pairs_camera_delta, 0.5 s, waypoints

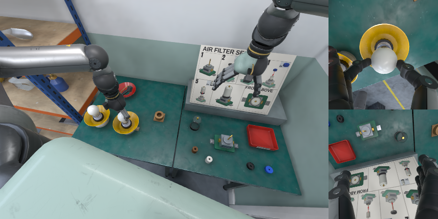R 272 -81 516, 0 57 82, -93 -31 21, 126, tips 0 -75 145, 23 74 147, 0 74 147, -23 74 147. L -207 25 666, 0 57 82, 72 57 -39, 46, tips 0 34 144, 23 -92 138, 0 -30 146, -23 -93 136. Base. Camera 1491, 0 -57 -82

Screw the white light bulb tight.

R: position x=+0 y=+0 z=+0 rotation rx=-0.1 ry=+0.0 rz=+0.0 index index_x=+0 index_y=+0 index_z=+0 middle middle_x=+0 middle_y=+0 middle_z=+0 ring ring_x=+0 ring_y=+0 ring_z=+0 | L: position x=+0 y=+0 z=+0 rotation rx=+0.0 ry=+0.0 rz=+0.1 grip=+2 thumb thumb_x=+0 thumb_y=+1 thumb_z=+0 index index_x=+0 index_y=-1 index_z=+0 middle middle_x=+0 middle_y=-1 middle_z=+0 ring ring_x=+0 ring_y=+0 ring_z=+0 | base forward=+0 left=+0 turn_left=+0.0
